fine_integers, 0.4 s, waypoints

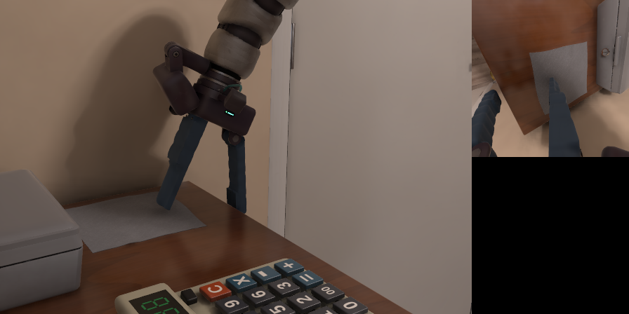R 753 -58 19, 34 31 -89, 65 60 46, 116. Camera 492 660 313, 20 -94 -28, -98 -21 0
75330,-5841,1894,11572,26413,6362,11600

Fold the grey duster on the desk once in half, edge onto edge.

73794,-6388,860,11202,25880,7516,11079
